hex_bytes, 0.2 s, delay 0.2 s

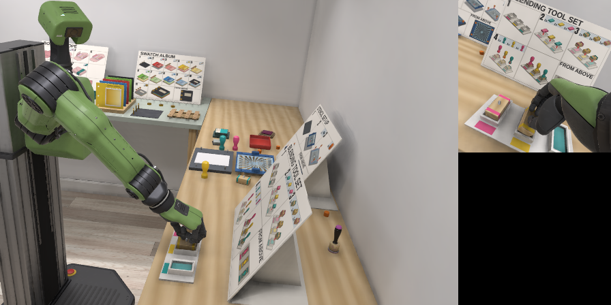R -51 622 876, 3 97 23, 100 -2 -6, 8, tips 17 37 122, 23 60 123, 6 59 123, -10 41 60. Base. Camera 675, 4 39 92, 100 -10 0

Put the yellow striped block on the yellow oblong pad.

82C8057447F98B97D8D477FC8097FD8087EF7FC8007F88098007F6812800800803
